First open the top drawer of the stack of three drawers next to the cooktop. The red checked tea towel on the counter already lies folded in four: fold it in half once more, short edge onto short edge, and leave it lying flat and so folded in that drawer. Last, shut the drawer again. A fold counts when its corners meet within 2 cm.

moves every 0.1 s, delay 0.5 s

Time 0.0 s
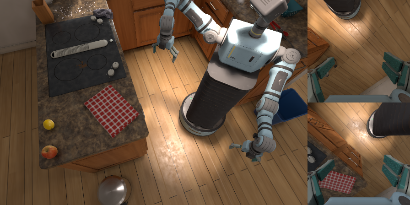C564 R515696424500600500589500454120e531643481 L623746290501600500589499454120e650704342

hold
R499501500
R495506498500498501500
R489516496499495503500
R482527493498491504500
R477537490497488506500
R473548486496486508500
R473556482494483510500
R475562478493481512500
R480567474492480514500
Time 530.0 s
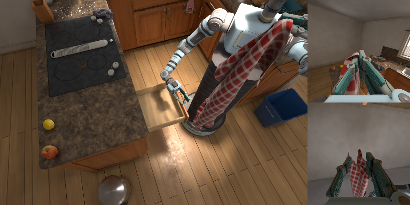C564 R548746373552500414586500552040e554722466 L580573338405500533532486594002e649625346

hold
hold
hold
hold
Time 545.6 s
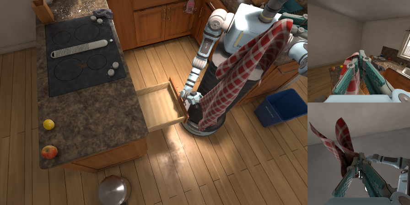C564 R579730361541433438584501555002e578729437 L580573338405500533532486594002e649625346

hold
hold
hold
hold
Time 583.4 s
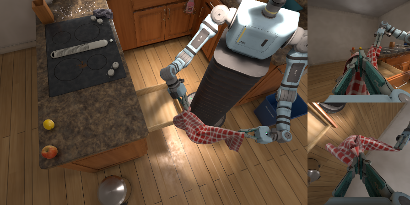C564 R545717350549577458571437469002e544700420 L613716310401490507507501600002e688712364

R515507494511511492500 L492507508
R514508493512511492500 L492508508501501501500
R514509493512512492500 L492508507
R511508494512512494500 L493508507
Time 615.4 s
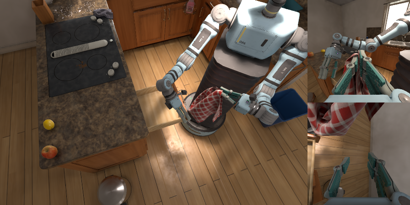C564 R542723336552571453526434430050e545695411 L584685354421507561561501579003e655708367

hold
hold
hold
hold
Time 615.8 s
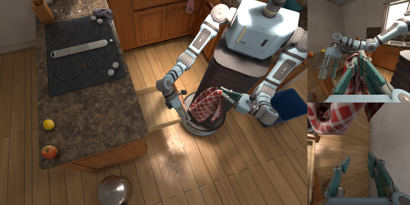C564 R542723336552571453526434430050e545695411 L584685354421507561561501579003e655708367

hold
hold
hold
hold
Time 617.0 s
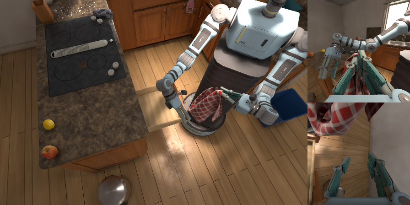C564 R542723336552571453526434430050e545695411 L584685354421507561561501579003e655708367

R501500500471460526500
R501500500471460526500
R500499500471461526500
R500499500471461526500
R500499500471462526500
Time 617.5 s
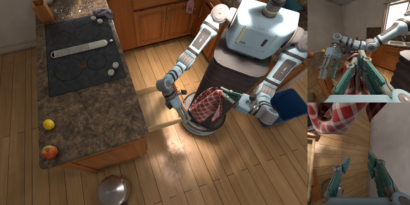C564 R542723336552571452535431436050e545695411 L584685354421507561561501579003e655708367

R500499500471462526500
R500500500471461526500
R500499500471461527500
R500499500471461527500
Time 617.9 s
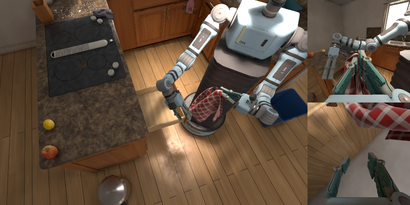C564 R541723336553570453581441502050e545695411 L584685354421507561561501579003e655708367

R500499500474464524500
R500500500483477515500
R500500500493491506500
hold
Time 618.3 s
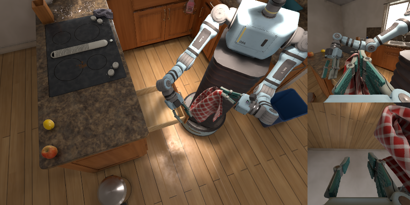C564 R541723336553570453575487565050e545695411 L584685354421507561561501579003e655708367

hold
hold
R509498499498495500500
R518497497496489500500
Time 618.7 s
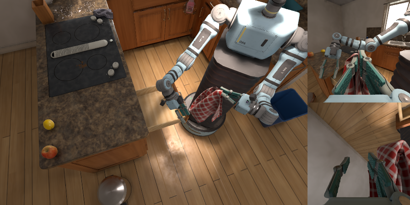C564 R541722336553571453533534588050e545695411 L584685354421507561561501579003e655708367

R524497496495485500500
R527497495494483500500
R529497495493482500500
R527496494493483500500
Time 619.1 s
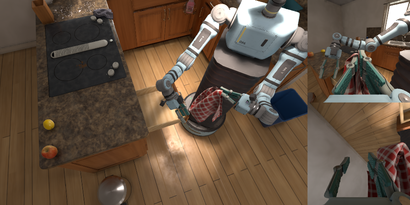C564 R541722336553571453531535588050e545695411 L584685354421507561561501579003e655708367

R526498495493483500500
R525501496493482500500
R523503497492483500500
R521503497492483501500
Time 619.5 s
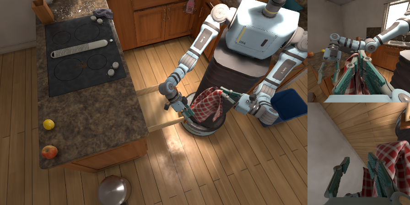C564 R550721334562568460513542590050e548693407 L584685354421507561561501579003e655708367

R518503497493486501500
R514503498494489501500
R508502499497494501500
hold
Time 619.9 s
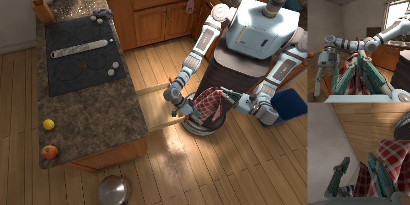C564 R562721332571564470490551585050e552690401 L584685354421507561561501579003e655708367

R500499500500500500500
hold
hold
R507505499
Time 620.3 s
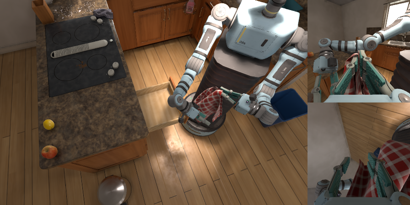C564 R570722330576561479472560575050e555685396 L584685354421507561561501579003e655708367

R514509498
R518510498
R518509499
R516507501
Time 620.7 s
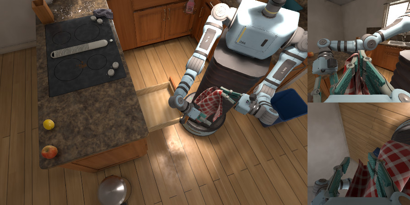C564 R570722330576561480471560574050e555684395 L584685354421507561561501579003e655708367

R515505502
R514503504
R514502505
R514501506
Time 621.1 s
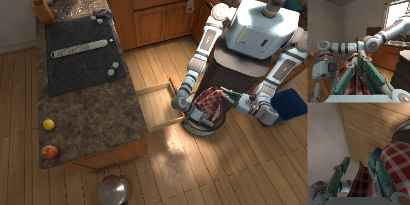C564 R575725330576562480471560575050e558687395 L584685354421507561561501579003e655708367

R513500505
R508500503
hold
hold
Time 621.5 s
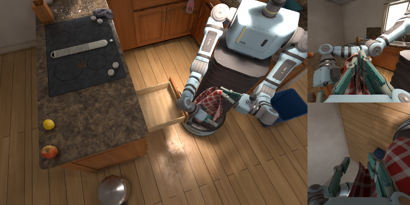C564 R582728330576562480471560575050e563693397 L584685354421507561561501579003e655708367

hold
hold
hold
hold
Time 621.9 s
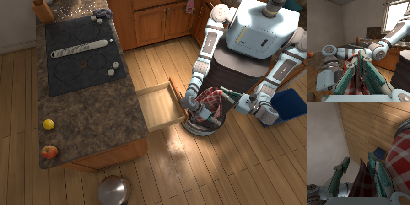C564 R586728332576562480471560575050e567697399 L584684354421507561561501579003e655708367

hold
hold
hold
R500500501500500500460
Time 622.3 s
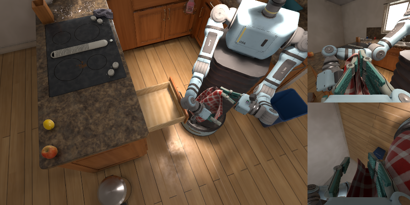C564 R586728332576562480471560575050e567697399 L584685354421507561561501579003e655708367

R500500501500500500460
R500500500500500500460
R500499500500500500462
hold
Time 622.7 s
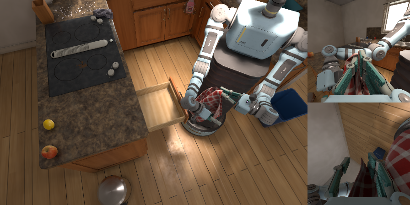C564 R586728332576562480471560575050e567697399 L584685354421507561561501579003e655708367

hold
hold
hold
hold
